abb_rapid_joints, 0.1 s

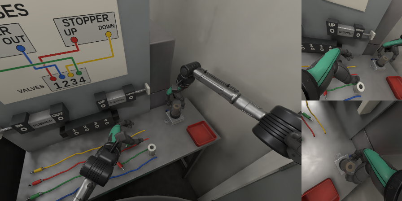R joints 53 25 -57 66 58 -75 -19, 535 -152 107, -25 -30 -92, 59 70 -39, 51, tips 14 14 124, 24 80 125, 6 80 125, -10 42 56, -22 42 51. L joints -28 13 -24 130 -18 -43 83, 365 49 150, 40 -64 -65, -85 -53 0, 66, tips 15 -6 124, 24 -88 126, 6 -87 125, -10 -40 66, -22 -39 59. Torso joints 461. Base. Head -2 47. Camera 81 -4 639, 68 -2 -73, -3 -100 0
T_ROB_R: MoveAbsJ [52.9,25.2,-56.8,65.9,58.0,-75.4,-19.5], vmax, fine, tool0;
T_ROB_R: g_MoveTo 50.6;
T_ROB_R: Set_thumb [13.5,14.4,124.0];
T_ROB_R: Set_index [24.3,80.2,125.2];
T_ROB_R: Set_middle [6.1,79.7,125.0];
T_ROB_R: Set_ring [-9.7,41.6,56.2];
T_ROB_R: Set_little [-21.8,41.9,50.8];
T_ROB_L: MoveAbsJ [-27.9,13.3,-23.7,130.3,-17.5,-42.9,82.9], vmax, fine, tool0;
T_ROB_L: g_MoveTo 66.2;
T_ROB_L: Set_thumb [15.1,-6.3,124.3];
T_ROB_L: Set_index [23.8,-87.6,125.5];
T_ROB_L: Set_middle [6.0,-87.4,125.3];
T_ROB_L: Set_ring [-10.4,-40.3,66.1];
T_ROB_L: Set_little [-21.7,-38.6,59.4];
Set_torso [460.8];
Set_base [0.0,0.0,0.0];
Set_head [-1.9,46.9];

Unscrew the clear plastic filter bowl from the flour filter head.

T_ROB_R: MoveAbsJ [55.5,23.2,-58.9,61.7,65.5,-78.7,-49.7], vmax, fine, tool0;
T_ROB_R: g_MoveTo 36.0;
T_ROB_R: Set_thumb [17.6,45.4,116.9];
T_ROB_R: Set_index [22.5,62.1,122.4];
T_ROB_R: Set_middle [6.3,62.8,120.2];
T_ROB_R: Set_ring [-10.3,42.6,55.7];
T_ROB_R: Set_little [-21.1,41.2,51.3];
T_ROB_L: MoveAbsJ [-28.2,13.4,-23.5,130.4,-17.5,-42.6,83.0], vmax, fine, tool0;
T_ROB_L: g_MoveTo 65.9;
T_ROB_L: Set_thumb [15.2,-5.8,124.2];
T_ROB_L: Set_index [23.8,-87.5,125.6];
T_ROB_L: Set_middle [6.0,-87.3,125.3];
T_ROB_L: Set_ring [-10.5,-40.4,66.2];
T_ROB_L: Set_little [-21.5,-38.6,59.3];
Set_base [-0.1,0.2,0.0];
Set_head [-2.0,46.9];
